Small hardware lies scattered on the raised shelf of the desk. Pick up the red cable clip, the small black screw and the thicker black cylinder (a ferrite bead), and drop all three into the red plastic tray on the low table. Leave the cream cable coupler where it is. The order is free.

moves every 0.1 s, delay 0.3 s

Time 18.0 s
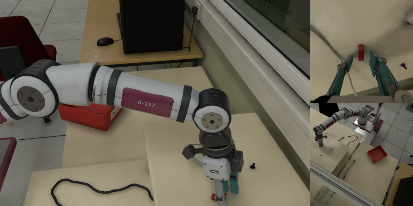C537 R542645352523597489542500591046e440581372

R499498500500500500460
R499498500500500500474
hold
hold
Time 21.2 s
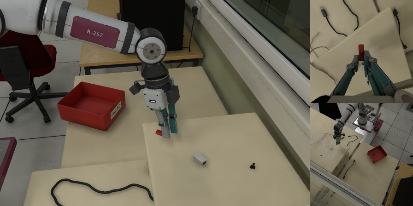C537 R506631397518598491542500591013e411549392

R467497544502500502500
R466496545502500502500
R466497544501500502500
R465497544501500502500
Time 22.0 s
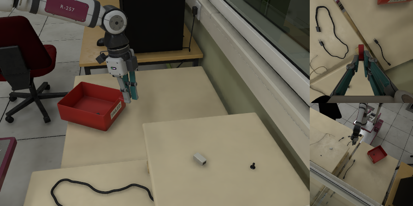C537 R476630435513599494542500591013e394541402

R466505543501500502500
R467509542502500502500
R468512542502500502500
R469516540501500502500
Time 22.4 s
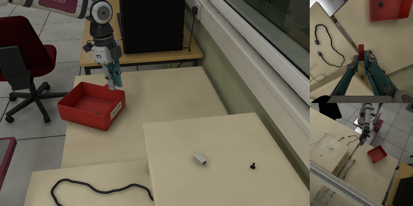C537 R461631454510599495542500591013e389540407

R469520540501500502500
R471523538502500502500
R471526538502500502500
R472529535501500502500
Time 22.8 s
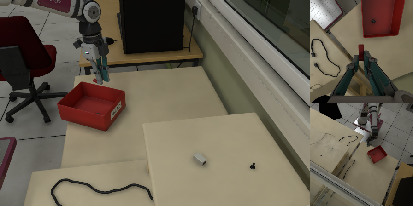C537 R447638472507600496542501591013e387542415

R473531533501500502500
R473533533502500502500
R474534533
R475535532502500501500
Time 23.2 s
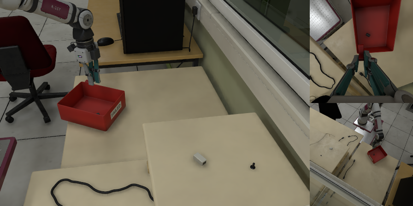C537 R435650488504600497542501591013e387548425

R476535531502500502500
R477537529e505525525
R480538524501499501500e504525524
R486539516
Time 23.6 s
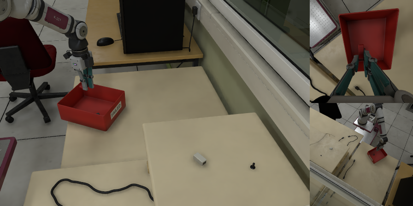C537 R424666503502600499543500590013e387556437

R491537509501500500500
R496532504
R498525501
R499516499
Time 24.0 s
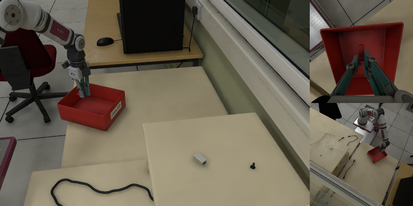C537 R416684512500600499542501591013e388567448

R499508499501500500533
hold
hold
hold
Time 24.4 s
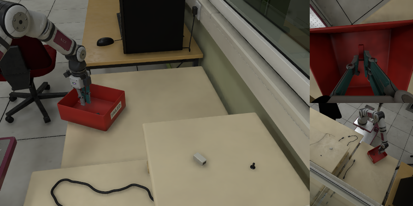C537 R416694513500600500542500591013e389574453

hold
hold
hold
hold
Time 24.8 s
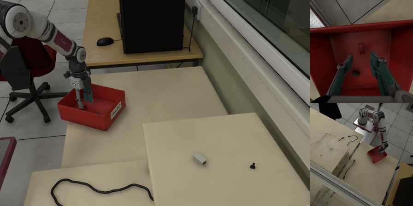C537 R416695513500600500542500591046e390575453

R500498498
R500498497
R500498498
hold
